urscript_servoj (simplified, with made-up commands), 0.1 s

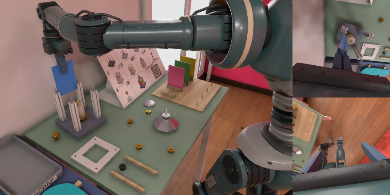R joints 92 53 -62 120 -73 115 -109, 357 -215 383, 0 0 -100, 0 -100 0, 110. L joints 73 86 -72 59 -91 90 -75, 346 692 231, 0 0 -100, -74 -67 0, 2. Torso joints 457. Base. Camera -458 493 614, 82 -12 -55, -15 -99 0
right: servoj([1.6067, 0.9170, -1.0832, 2.0902, -1.2761, 2.0014, -1.8980])
right: rq_move(0)
left: servoj([1.2683, 1.5091, -1.2552, 1.0357, -1.5894, 1.5750, -1.3073])
left: rq_move(250)
set_torso([0.457])
set_base([0.000, 0.000, 0.0000])

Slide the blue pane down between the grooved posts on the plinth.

left: servoj([1.2566, 1.5084, -1.2611, 1.0348, -1.5817, 1.5598, -1.3075])
left: rq_move(255)
set_base([0.000, 0.000, -0.0002])
